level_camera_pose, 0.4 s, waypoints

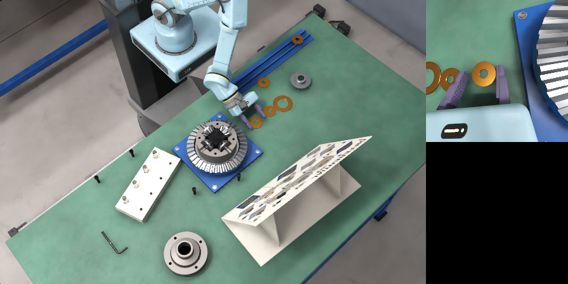R 71 1439 881, 55 60 -58, -73 0 -69, 54. Base. Camera 1453, -3 87 49, 100 4 0
R518860470555560442427500431054 B500500500

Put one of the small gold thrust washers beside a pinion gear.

R518860470555560442427500431050
